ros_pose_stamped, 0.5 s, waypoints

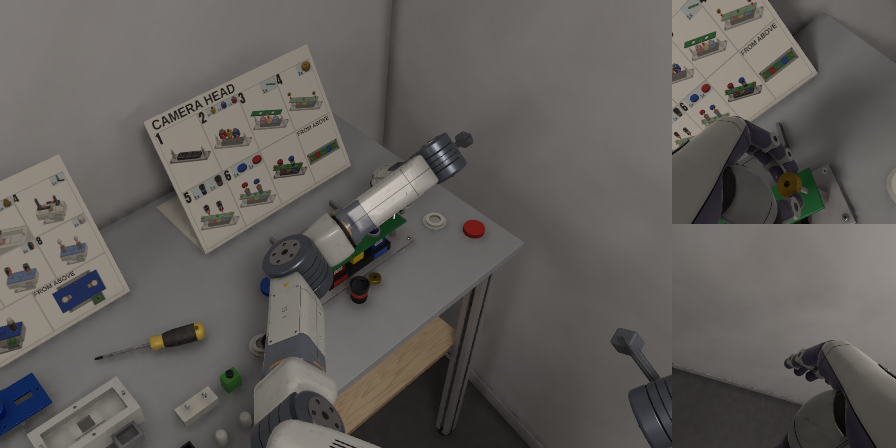R 519 42 274, 0 0 -100, 100 0 0, 96, tips 15 -12 123, 21 106 124, 4 106 125, -13 107 122, -28 104 102. L 409 739 100, 0 1 -100, 48 -88 0, 18, tips 16 -29 124, 24 -61 125, 6 -62 125, -10 -42 56, -22 -42 51. Base. Camera -17 -206 1097, 21 67 -72, 95 -30 0
right_pose: {position: {x: 0.5189, y: 0.0422, z: 0.2744}, orientation: {x: -0.707, y: -0.707, z: 0.000, w: 0.000}}
right_gripper: {position: 0.0960}
right_thumb: {thumb_x: 0.0150, thumb_y: -0.0119, thumb_z: 0.1231}
right_index: {index_x: 0.0211, index_y: 0.1056, index_z: 0.1242}
right_middle: {middle_x: 0.0040, middle_y: 0.1062, middle_z: 0.1253}
right_ring: {ring_x: -0.0125, ring_y: 0.1067, ring_z: 0.1216}
right_little: {little_x: -0.0281, little_y: 0.1044, little_z: 0.1022}
left_pose: {position: {x: 0.4085, y: 0.7386, z: 0.1001}, orientation: {x: -0.969, y: -0.246, z: -0.003, w: 0.002}}
left_gripper: {position: 0.0175}
left_thumb: {thumb_x: 0.0157, thumb_y: -0.0292, thumb_z: 0.1236}
left_index: {index_x: 0.0243, index_y: -0.0615, index_z: 0.1249}
left_middle: {middle_x: 0.0061, middle_y: -0.0620, middle_z: 0.1248}
left_ring: {ring_x: -0.0100, ring_y: -0.0425, ring_z: 0.0560}
left_little: {little_x: -0.0218, little_y: -0.0415, little_z: 0.0507}
base: {forward: 0.0000, left: 0.0000, turn_left: 0.000}

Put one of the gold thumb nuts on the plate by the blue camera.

right_pose: {position: {x: 0.5192, y: 0.0421, z: 0.2743}, orientation: {x: -0.707, y: -0.707, z: 0.000, w: 0.000}}
left_pose: {position: {x: 0.4101, y: 0.7391, z: 0.0903}, orientation: {x: -0.969, y: -0.246, z: 0.003, w: 0.000}}
left_gripper: {position: 0.0026}
left_thumb: {thumb_x: 0.0175, thumb_y: -0.0482, thumb_z: 0.1173}
left_index: {index_x: 0.0221, index_y: -0.0524, index_z: 0.1219}
left_middle: {middle_x: 0.0054, middle_y: -0.0538, middle_z: 0.1215}
left_ring: {ring_x: -0.0102, ring_y: -0.0427, ring_z: 0.0558}
left_little: {little_x: -0.0214, little_y: -0.0415, little_z: 0.0507}
base: {forward: -0.0001, left: -0.0001, turn_left: 0.000}
